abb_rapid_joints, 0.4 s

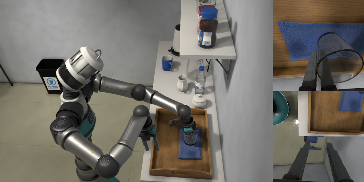R joints 92 42 -80 116 -94 96 -16, 393 -107 204, 17 0 -99, 98 -2 17, 39. L joints 72 7 -68 45 54 -84 39, 585 76 64, 20 7 -98, -9 99 5, 6. Torso joints 230. Camera 507 -996 1285, -14 76 -63, 99 13 -7
T_ROB_R: MoveAbsJ [91.6,42.2,-80.5,115.7,-93.8,96.1,-15.8], vmax, fine, tool0;
T_ROB_R: g_MoveTo 39.4;
T_ROB_L: MoveAbsJ [72.5,7.1,-67.6,44.8,53.8,-83.7,39.1], vmax, fine, tool0;
T_ROB_L: g_MoveTo 5.9;
Set_torso [230.3];

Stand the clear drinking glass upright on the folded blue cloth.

T_ROB_L: MoveAbsJ [72.4,7.2,-67.6,44.9,53.8,-83.7,39.2], vmax, fine, tool0;
T_ROB_L: g_MoveTo 20.9;
